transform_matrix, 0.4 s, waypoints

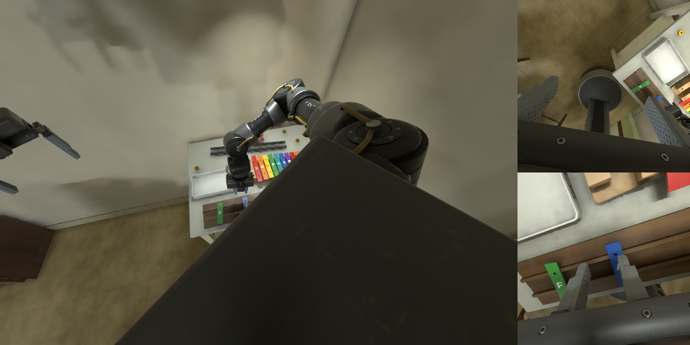R 395 -268 98, 3 5 -100, -65 -76 -5, 36. L 590 102 503, 0 0 -100, 0 -100 0, 110. Base. Head -49 57. Camera 96 -53 818, 36 -41 -84, -75 -66 0
right matrix: 0.759 -0.650 0.030 0.395 -0.651 -0.758 0.046 -0.268 -0.008 -0.055 -0.998 0.098; gripper: 0.036
left matrix: 1.000 0.000 0.000 0.590 0.000 -1.000 0.001 0.102 0.000 -0.001 -1.000 0.503; gripper: 0.110
base: 0.000 0.000 0.000
head: -0.851 1.001

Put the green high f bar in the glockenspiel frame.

right matrix: 0.741 -0.671 0.003 0.423 -0.671 -0.741 0.011 -0.160 -0.005 -0.010 -1.000 0.089
left matrix: 1.000 0.000 0.000 0.590 0.000 -1.000 0.000 0.102 0.000 0.000 -1.000 0.503
head: -0.849 1.001
